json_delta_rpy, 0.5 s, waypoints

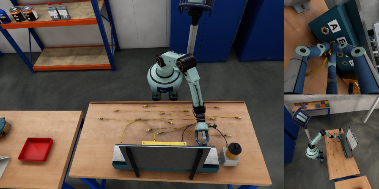R 651 245 64, 93 3 -36, 21 -86 47, 7, tips 0 -13 146, 7 5 144, -10 7 146. Base. Camera 1204 -18 1310, -62 -11 -78, -6 99 -10

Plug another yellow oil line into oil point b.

{"arm": {"position": {"x": 6.4, "y": 0.8, "z": -0.8}, "grip": 0.00, "thumb": {"thumb_x": 0.0, "thumb_y": 9.0, "thumb_z": -4.9}, "index": {"index_x": -8.3, "index_y": -5.2, "index_z": -4.3}, "middle": {"middle_x": 11.2, "middle_y": -8.0, "middle_z": -6.1}}, "base": {"forward": 0.2, "left": 0.0, "turn_left": 0.0}}
